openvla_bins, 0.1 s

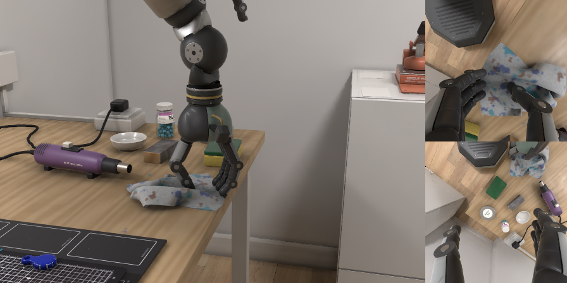R -3 -252 1033, 1 95 31, -86 16 -48, 126, tips 0 -75 145, 23 74 147, 0 74 147, -23 74 147. L -12 75 902, 1 95 31, -97 9 -24, 36, tips 0 28 145, 23 -26 147, 0 -26 147, -23 -26 147. Camera 366, -1 -95 -31

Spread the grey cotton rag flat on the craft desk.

128 128 128 128 128 128 255 128 128 128 128 128 128 128 128 128 128 128 128 128 128 128 128 128 128 74 128 127 128 128 128 128 128 128 128 128 128 128
